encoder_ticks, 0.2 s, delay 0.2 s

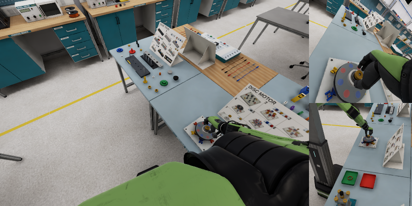R joints -49 61 99 -20 73, 263 -466 105, 0 0 -100, 97 -26 0, 41, tips 15 19 124, 24 75 126, 6 74 126, -10 40 66. Torso joints 897. Base. Head -22 56. Camera 116 -27 840, 52 -21 -83, -38 -93 0
1491,2743,3177,1823,2877,41,15,19,124,24,75,126,6,74,126,-10,40,66,897,0,0,2048,1797,2685

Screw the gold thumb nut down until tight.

1481,2755,3124,1975,2762,41,14,18,124,24,74,126,6,74,126,-10,40,66,897,0,0,2048,1796,2685
